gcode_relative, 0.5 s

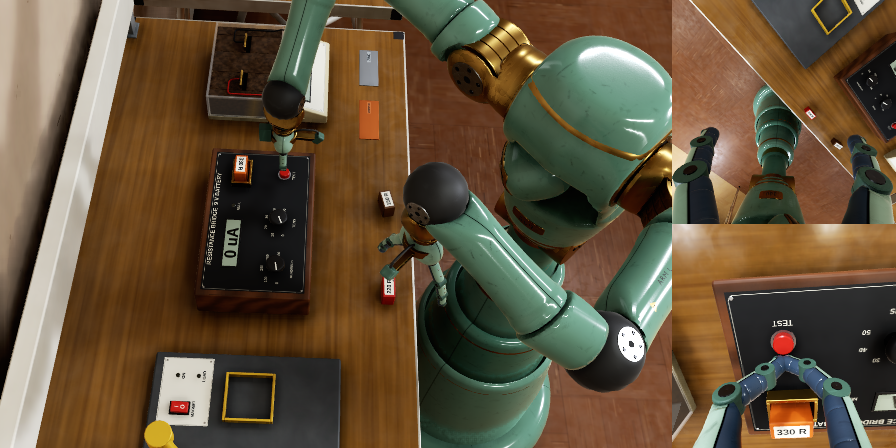R 231 -393 108, 0 0 -100, 71 71 0, 0, tips 0 -3 95, 0 3 96. L 358 -18 383, 0 0 -100, 0 -100 0, 83, tips 0 50 96, 0 -49 97. Camera 762 199 1203, -40 -34 -85, -72 69 6

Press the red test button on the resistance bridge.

T1 G91 G1 X0.3 Y-0.1 Z54.6 A0.0 B0.0 C0.0 S60.3
T1 M100 (thumb) 0.0 -47.4 9.5
T1 M100 (index) 0.0 55.4 16.8
